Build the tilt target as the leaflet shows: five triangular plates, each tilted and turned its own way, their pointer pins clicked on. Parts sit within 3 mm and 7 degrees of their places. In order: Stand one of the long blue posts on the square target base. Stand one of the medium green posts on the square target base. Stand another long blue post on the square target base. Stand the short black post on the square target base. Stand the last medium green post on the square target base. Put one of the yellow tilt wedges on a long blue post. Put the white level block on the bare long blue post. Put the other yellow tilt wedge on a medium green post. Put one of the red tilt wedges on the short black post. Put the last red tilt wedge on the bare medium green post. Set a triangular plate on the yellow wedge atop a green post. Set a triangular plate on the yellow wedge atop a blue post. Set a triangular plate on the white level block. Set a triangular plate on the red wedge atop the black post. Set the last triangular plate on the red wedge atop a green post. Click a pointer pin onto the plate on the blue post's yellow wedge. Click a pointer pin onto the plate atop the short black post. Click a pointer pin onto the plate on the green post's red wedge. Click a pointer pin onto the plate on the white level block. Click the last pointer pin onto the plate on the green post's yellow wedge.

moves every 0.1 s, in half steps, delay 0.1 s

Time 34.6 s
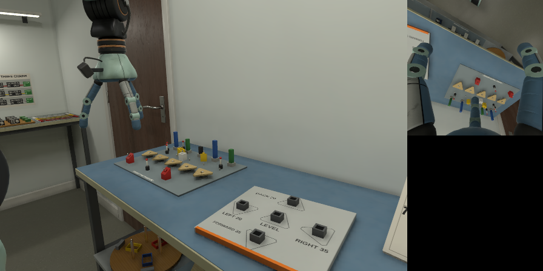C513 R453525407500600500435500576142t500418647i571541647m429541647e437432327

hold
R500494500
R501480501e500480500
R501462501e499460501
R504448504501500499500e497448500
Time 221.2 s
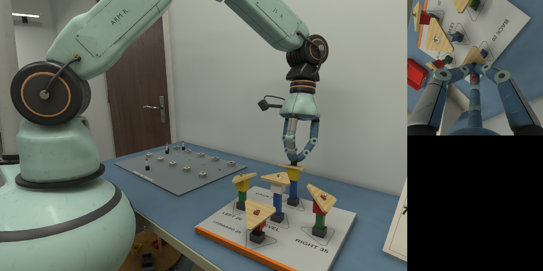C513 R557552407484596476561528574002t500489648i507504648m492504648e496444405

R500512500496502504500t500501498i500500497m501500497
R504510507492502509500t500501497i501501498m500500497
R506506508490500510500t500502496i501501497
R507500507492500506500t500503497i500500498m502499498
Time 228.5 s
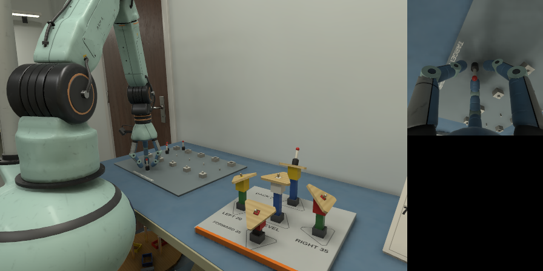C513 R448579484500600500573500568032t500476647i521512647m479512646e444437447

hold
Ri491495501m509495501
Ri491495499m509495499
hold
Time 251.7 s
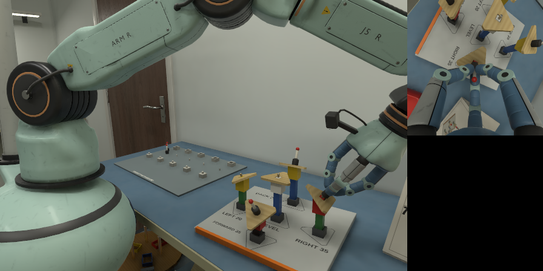C513 R563557371458584534564501577002t500490647i508504646m493504646e513469368

R489510509496500493500t500501500i499499501m501500500
R492512509496500496500i498499502m501500501
R493512507497500497500i497498502
R494510506497500497500t500502500m502499500
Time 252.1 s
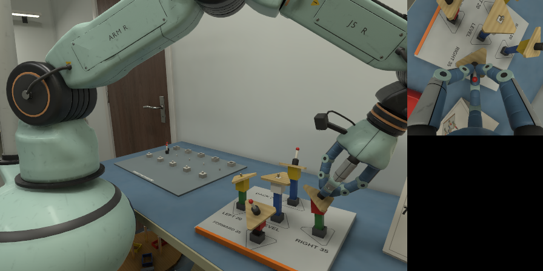C513 R562557372462587532564500577003t500489647i507504647m492505647e511464370

Rt500503500m503499499
Rt500504500i499499499m505498498
R497512503500500503500
R500512500504500507500
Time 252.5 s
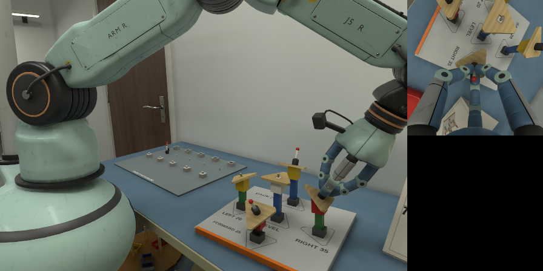C513 R561557372463588531564500577002t500490648i507504648m492504648e510462371

R504508496507500510500t500500498i500500498m502499498
R507506496509500508500t500500496i500499497m502498497
R507502496507500507500t500500495m502497496
R506498494t500501496i498497497m503497496
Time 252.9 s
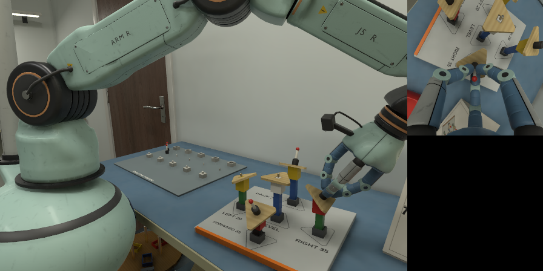C513 R563558371458584535564500577004t500489646i508505646m492505646e512468369

R504494496t500503498i497497498m503497497
Rt500505501i495497500m504497499
hold
hold
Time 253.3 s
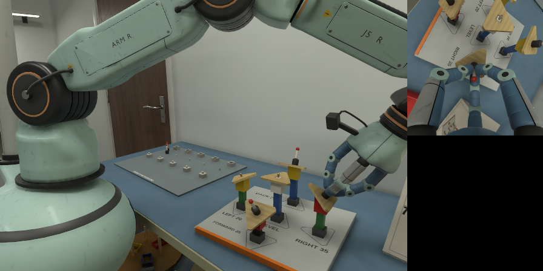C513 R563557370457583535564500577003t500489646i508504646m492504646e513470368

hold
R500502500t500501500i499500499m502500500
R499504501t500502500
Rt500503500i499500498m503500500
Rt500504499i497499497m504499499
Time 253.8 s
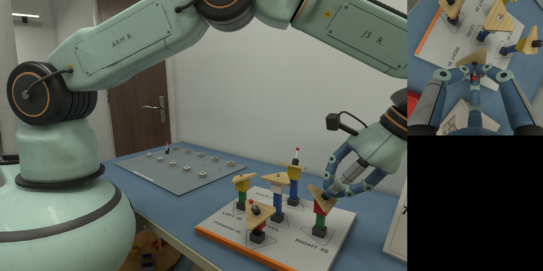C513 R563557370457583535564500577003t500489647i508505647m492505647e513470368

Rt500504498i496498497m505498498
Rt500504497i495497497m505496496
Rt500500499i499499500m500499499
Rt500500501
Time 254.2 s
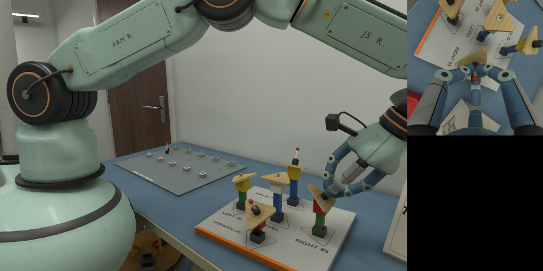C513 R563557371457583535564500577002t500491647i508505646m493505647e513470368

Rt500499501i501501500m499501501
Rt500497500i503502499m498502500
Rt500495499i505503499m496503500
Rt500486499i513507500m487507499
